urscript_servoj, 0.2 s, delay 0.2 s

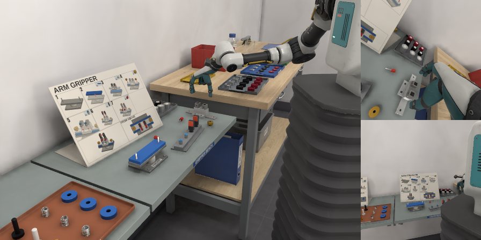R joints -13 53 104 21 -64 58, 398 -517 121, 0 0 -100, 79 -61 0, 81, tips 15 -1 125, 24 94 125, 6 94 125, -10 41 66, -21 39 60. Torso joints 455. Base. Camera 502 845 591, 0 -91 -41, -100 1 -1
servoj([-0.2239, 0.9275, 1.8216, 0.3596, -1.1097, 1.0049])
rq_move(41)
set_thumb([0.015, -0.001, 0.125])
set_index([0.024, 0.094, 0.125])
set_middle([0.006, 0.094, 0.125])
set_ring([-0.010, 0.041, 0.066])
set_little([-0.021, 0.039, 0.060])
set_torso([0.455])
set_base([0.000, 0.000, 0.0000])

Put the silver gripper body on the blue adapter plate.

servoj([-0.2384, 0.9222, 1.7417, 0.3780, -1.0046, 0.9454])
rq_move(40)
set_ring([-0.010, 0.041, 0.065])
set_base([0.000, 0.000, -0.0004])
